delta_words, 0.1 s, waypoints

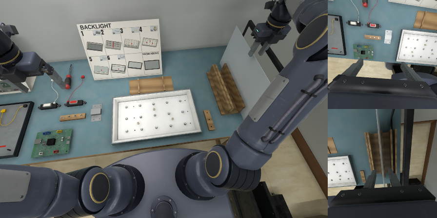R 395 453 516, 0 100 0, 99 0 13, 36. L -396 402 296, 0 100 0, 99 0 15, 110. Base. Head -8 62. Camera 736, 0 88 47, 100 0 0

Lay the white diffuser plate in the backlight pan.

R down 28 tipaway 0 close 10 L right 0 tipaway 0 B500500500 E504496
